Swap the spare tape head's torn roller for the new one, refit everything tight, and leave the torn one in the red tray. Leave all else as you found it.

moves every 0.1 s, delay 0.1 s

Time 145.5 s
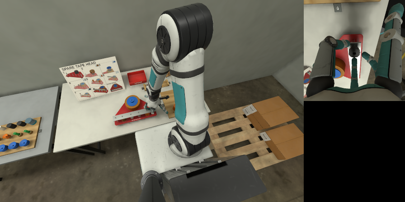C561 R506697340500600500422500438046t500469646i606466635m518525647r481526646l389464631e522538310 E485561

R501500499500551500500
R501499499500551500500
R501499499500551500500
R501499499500552500500l499499499
R501499499500552500500
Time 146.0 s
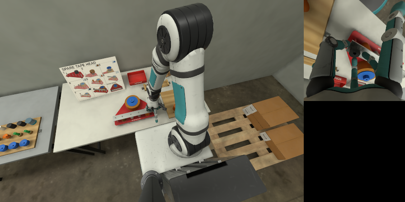C561 R506697340500600499404500529046t500469646i607465635m518525647r482526646l388464630e522538310 E485561

R502499500500551500500
R502500500500551500500
R501500499500552500500
R501499499500552500500
R501499499500549500500
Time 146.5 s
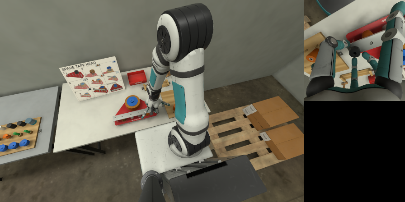C561 R506697340500600499462500592046t500469646i607465635m518525647r482526646l387463629e522539310 E485561

R502499499500538500500
R502499499500525500500
R501499500500512500500
hold
hold
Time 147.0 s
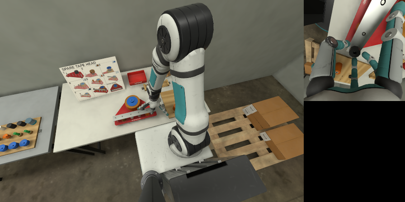C561 R506697340500600499521501598046t500469646i607465635m518525647r482526646l387463629e522538310 E485561

hold
Rt500503500i506498494m498497500r502497500
R502499499501499500500t500504500m497496500r503496500
R502499499501498500500t500504500m497495500
R501499499500498500500t500504500m497495500r503496500
R501500499500498500500t500504500m497495500r503496500
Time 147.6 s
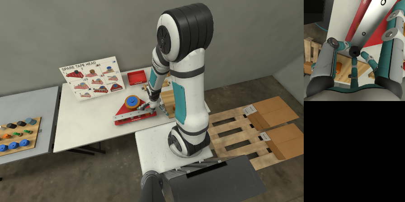C561 R506697340500600500519500598036t500473646i608465633m515520647r484522647l387463629e522538310 E485561

R501500499500498501500t500504500m497495500r503496500
R501499499500498501500t500504500m496495500r503496500
R502499499500497500500t500504500m499500499r503496500
R502499499500493500500t500499500m500500499r503496500
R502500499500489500500t500507497i504499496m494492496r503495497
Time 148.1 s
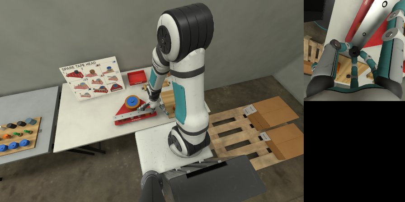C561 R506697340500600500514500599029t500477647i608465633m513519648r487518647l387463629e522538310 E485561

R502500499500480500500t500520488i502500498m487481488r511485489l503501502
R501499499500471500500t500528482i498501502m483475483r515480484l506502506
R501499499500462500500t500529480i496501503m482473480r517480483
R501499499500456500500t500531477i495501504m481471477r519478480l506502505
R501499499500453500500t500534474m480469475r522477478l506502505
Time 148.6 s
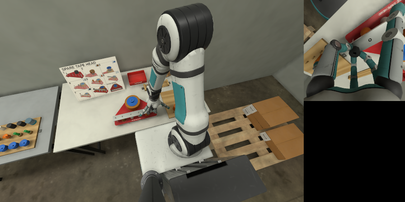C561 R506697340500600500463500593024t500480645i605466636m511518647r487514646l393465634e522538310 E485561

R501498499500453500500i495502503l506502505
R501498499500453500500t500533475i497501502l506502504
R502499499500453500500l505502503
R502499498500453500500i496501503m481469474r523477478l503501502
R502498498500453499500m481468474l504502503
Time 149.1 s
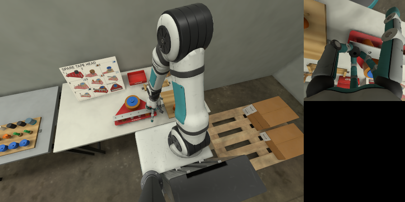C561 R506697340500600500405500530024t500480645i600467640m511518647r487515646l401468640e522538310 E485561

R502499498500453499500i497501502l505502503
R502499498500456500500i502500499r523477477l503501502
R502498498500473500500
R502499498500490499500r524478477l501500500
hold
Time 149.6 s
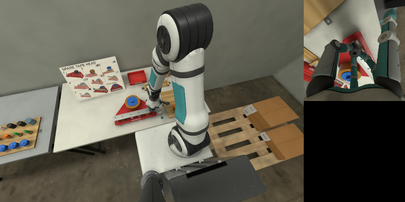C561 R506697340500600500407500463024t500480645i598468641m511518647r487515646l405469643e522538310 E485561

hold
R503499498500481500500t500531477m482470476r523479479l502501501
R503499498500462500500t500527481m484473480r521482482l503501501
R503498498500455500500t500524484m485475483r520484485
R503498498500455500500t500523486m486476484r519486486l503501501
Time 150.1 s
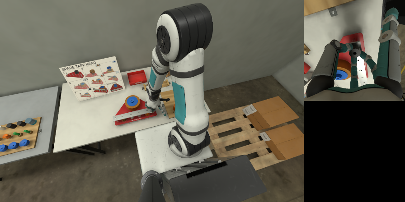C561 R506697340500600500427500431024t500480645i599468641m512517647r488515646l409470644e522538310 E485561

R503497499500459500500t500521487m487477485r518487487
R503495499500465500500t500520488r518488488
R503491499500473500500m488478485
R503486499500480500500t500519489m488478486r517488489
R503481499501486500500
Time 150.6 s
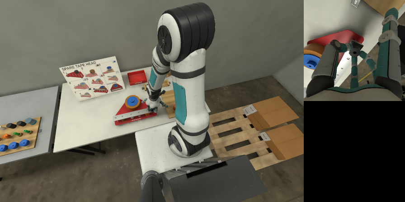C561 R507696340500600500484500401025t500479645i599468641m513517647r488517646l410471645e523538309 E485561

R503480499501490500500m486481486
R501485501500495500500t500506497m491494495r501489495
R500491501500498500500
R500495501t500488509i514495488m501510507r492504506l477492484
Rt500491508m500507506r496504506
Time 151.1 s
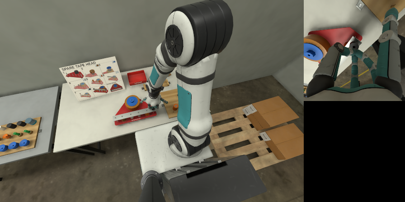C561 R506689340500600501498501400000t500494639i599468640m507503641r496507641l410471645e526534302 E485561

Rt500495507i512496490m499505505r497503505
Rt500503502m498500502r501499502
Rt500506500m497497500r503496500
Rt500506500m496496500r503496500
Rt500505500m496495502r504495500l499500500
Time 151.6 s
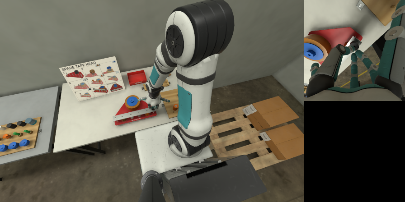C561 R506688340500600500497500400005t500490646i612464630m506508647r493510647l388463629e526534301 E485561

R501499499500504500500t500496500m500501500r500501499
R501500499500515500500t500491500m504507498r498505499
R501500500500527500500t500488500m506510497r495508499
R502500500500539500500t500488500m507512499r494510500
R502500499500548500500t500489500m508512500r493510500
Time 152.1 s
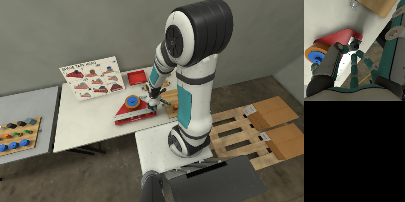C561 R506689340500600500468500405016t500483647i613464629m509512646r490513647l387463629e526534302 E485561

R501501499500551500500t500489500m508511500r493510500
R501501500500551500500t500491500m506508500r494508500
R501501500500551500500
R501501499500551500500r498503500
R501500499501551500500
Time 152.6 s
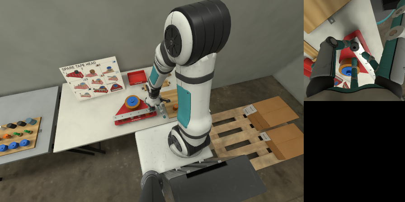C561 R506690340501600500404501471045t500469647i613464629m518525646r482524647l387463629e525534302 E485561

R501500500501552500500
R502500500500552500500
R502501500500551500500
R501501499500551500500
R501501499500548501500
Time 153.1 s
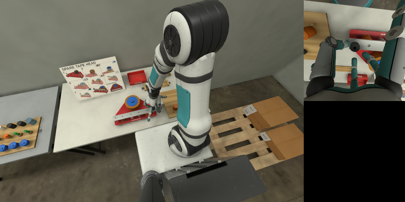C561 R506690340501600500429501570046t500469647i613464629m518525646r481525646l387463629e525535303 E485561

R501500499500539501500
R502500499500527500500
R501500500500513500500
R501499500
hold
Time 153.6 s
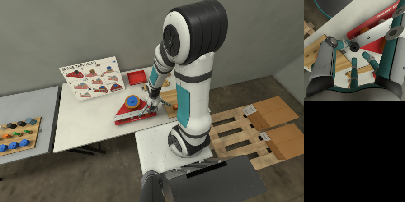C561 R506691340500600499464501593046t500469647i613464629m518525646r481525646l387463629e525535304 E485561

R502499499500500500500
hold
hold
R501506499t500501500
R501513499t500504500m498497500r502497500
R501514500t500505500m497496500r503496500
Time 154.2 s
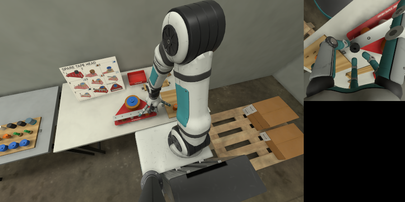C561 R506693340500600499464501593045t500470647i613464629m518525646r482525646l387463629e523536307 E485561

R501510500t500505500
R501506499t500505500m497496500r503496500
R501503499t500505500m497496500r503496500
Rt500505500m497496500r503496500
R502500499t500505500m497496500r503496500
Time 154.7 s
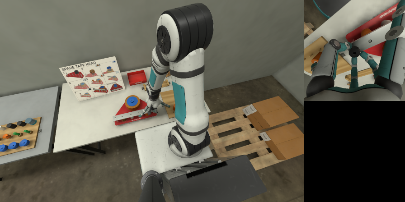C561 R506697340500600499464501593032t500477647i613464629m514519647r486520647l387463629e522538310 E485561

Rt500499500m497496500r503496500
Rt500505498m497496498r503497498
Rt500515492i497501502m492489493r508489493l503501503
Rt500525485i495502505m487482487r512483488l506502505
R501499499500499500500t500526483i494502505m485481485r514481486l507502506
R501499499500496500500t500524484i494502505m486481486r513482487l506502505
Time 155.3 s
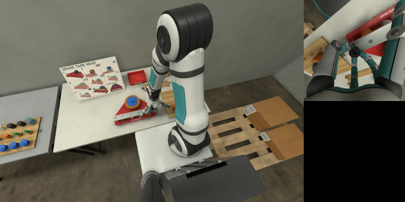C561 R506697340500600499464501593025t500480646i610465632m513517647r488517646l391464633e522538310 E485561

R501499500500490500500t500523486i494502505m486482487r513483488l506502505
R501499500500479500500t500522486i494502505m487482487r513484488l506502505
R501499499500467500500i494502504l506502504
R501499499500458500500t500522487i494501504m488482488r514485489l505502503
R502499499500453500500i497501502
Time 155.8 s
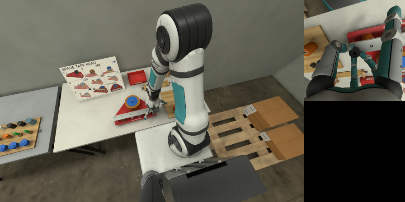C561 R506697340501600499431501572025t500480646i600468639m512517646r487516646l400467640e522539310 E485561

R502499500500451501500t500521487i496501503l505502503
R501499499500450501500r513485489l506502503
R501499499500450500500i498501501l506502503
R501499499500450500500i502499498l504501502
R501499499500450500500l504501502
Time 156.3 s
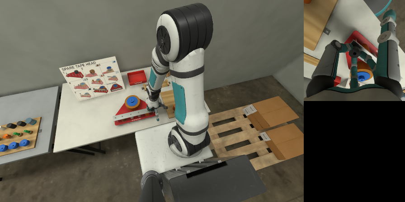C561 R506697340500600500401500488025t500480646i596469643m513517646r487517646l407470643e522538310 E485561

R502499499500450500500
R502499499500450500500
R502498499500451500500
R502497499500457500500
R502496499500465500500
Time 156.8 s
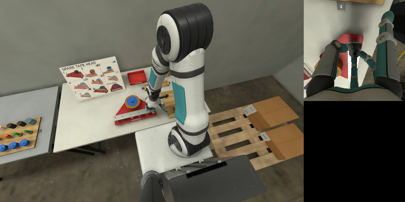C561 R506697340501600500450500413025t500480646i595469643m513517646r487517646l410471645e522538310 E485561

R502492499500473501500
R501489499500479501500
R501486499501486500500
R501484500500491500500
R501486500500495500500
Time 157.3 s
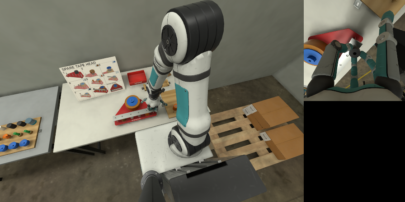C561 R506692340500600501490501401025t500480646i595469643m513517646r487516646l410471645e524536305 E485561

R501491500500498500500
R501495499t500521488r514486489
hold
hold
hold
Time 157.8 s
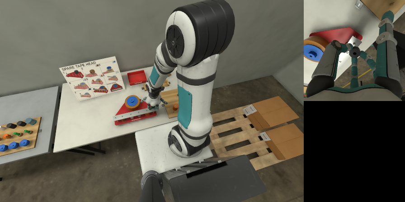C561 R506688340500600500493500400025t500480646i595469643m513517646r488517646l410471645e526533301 E485561

R507499507500509500500
R514499516500520500500
R522500525500532500500
R528500532500542500500
R532499537500549500500
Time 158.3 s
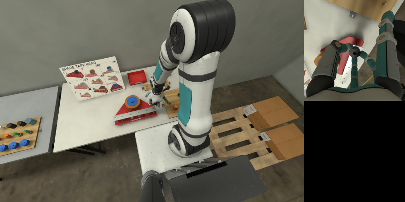C561 R513688348500600500458500409025t500480646i595469643m513517646r488517646l410471645e528534305 E485561

R534499539500552500500
R534500540501553499500
R533503538501551499500
R527516530500540499500
R519531521500528499500
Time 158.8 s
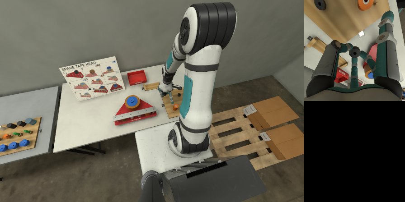C561 R531691371500600499401500488025t500480646i595469643m513517646r488517646l410471645e536541319 E485561

R510541511501515499500m486483487
R503544503501505500500
R500540498
R500533498
R500523498
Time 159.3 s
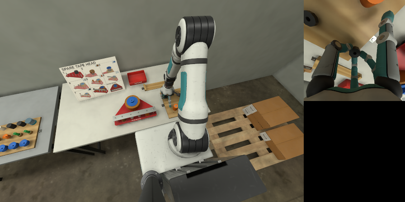C561 R534713373500600499400500502025t500480646i595469643m513517646r488517646l410471645e536556336 E485561

R500514499
R501506499
hold
hold
R501500499500501500500t500516492i504499497m489487491r510489493
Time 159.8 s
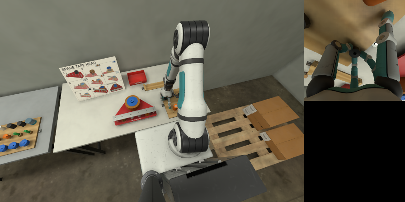C561 R534717374500600500400500501025t500480646i595469643m513517646r488517646l410471645e536559338 E485561

Rt500506498i501500499m496495498r503496498
R500500499500501500500t500499500i501500500m501500500r500501500
hold
R501500499t500500499m500501499r500501499
R501499499t500500499m500501499
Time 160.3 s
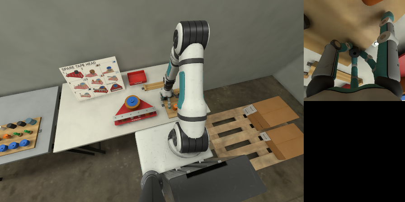C561 R533717374500600500400501503029t500478647i594469644m515518647r487518646l410471645e536559338 E485561

Rt500497500i504499498m501503500r498502500l496499498
Rt500492500i508497495m504506500r495506500l490497494
Rt500490500i512496491m505507500r494508500l485495491
Rt500493500i508497494m503505500r496506500l485495490
Ri507498495r498503501l487496490
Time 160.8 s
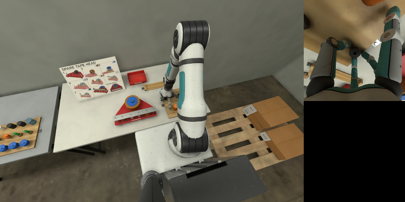C561 R534717373500600500400500503046t500468646i605466636m519525646r482525646l397467637e536559338 E485561

R500493500t500498500i507498494m501502500r498502501l491497493
R500480499t500495500i505499496m503504500r497504500l494498495
R501468499t500492500m505507500r495507500
R501460499t500491500i503499497m505507500r495507500l499500499
R499458498500501500500t500494500
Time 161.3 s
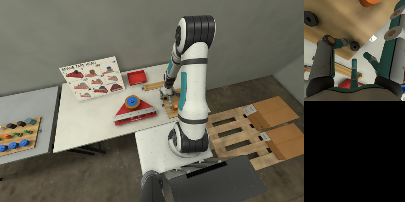C561 R534707373500600500400500503059t500462646i611464631m522530646r478530646l389464631e537553333 E485561

R495458496500503500500i502499498m502503500l497499497
R486465489499508500500l497499497
R473478480499516500500
R463490473500522500500
R458496471500525500500
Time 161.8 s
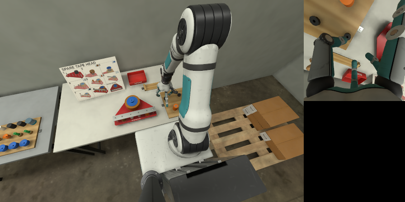C561 R525690367501600500402501521068t500458646i613463629m525534646r476534647l388464630e534540317 E485561

R457499470500526501500
R457501469500526501500
R457501469500525501500
R458501469499525501500
R458501470499526501500
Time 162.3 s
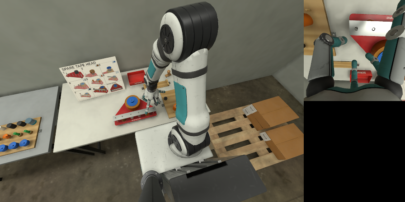C561 R499690350501600500426501567068t500458646i613463629m525534646r475534647l388464630e521537308 E485561

R457501469500526501500
R457501469500526501500
R458501470500525501500
R464501474499522501500
R473500480499517501500
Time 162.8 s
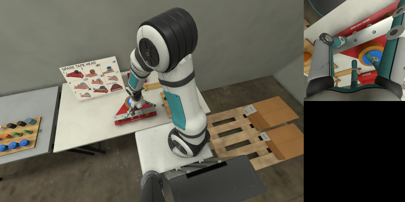C561 R478691335501600500461500592068t500458646i613463629m525534646r475534647l388464630e512538302 E485561

R483500488500511501500
R493500494
hold
hold
hold
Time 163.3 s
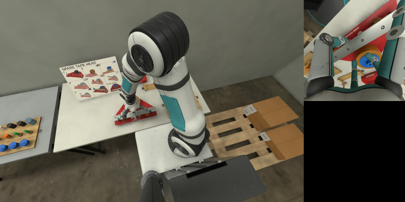C561 R472691330501600500473500596068t500458646i613463629m525534646r475534647l388464630e508538299 E485561

hold
R501507501t500503500m498497500r502497500l499499499
R501516502t500504500m497496500r503496500
R500521502t500504500r503496500
R500520502t500504500m497496500r503496500l499500499
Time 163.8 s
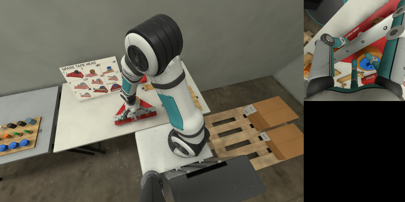C561 R472696331501600500473501596062t500461646i613463629m523531646r477531647l388463630e506541302 E485561

R501514501500500501500t500504500m497496500r503496500
R502508499t500504500r503496500
R502503499t500504500m497496500r503496500
R501501499t500504500m497496500r503496500
Rt500504500m497496500r503496500
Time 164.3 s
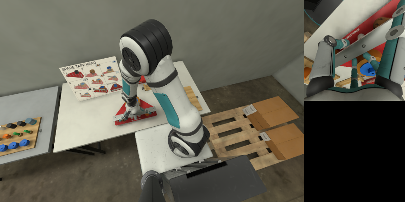C561 R472702331500600499473501596049t500467646i613463629m519526646r481526647l389464631e501545306 E485561

Rt500504500m497496500r503496500
Rt500504500m497496500r503496500
Rt500499500m497496500r500499500
Rt500509496i499500501m496493496r505493496l500500499
Rt500519491i496501504m491487492r510486492l502501502
Rt500527485i493502506m488482488r514480487l505502504
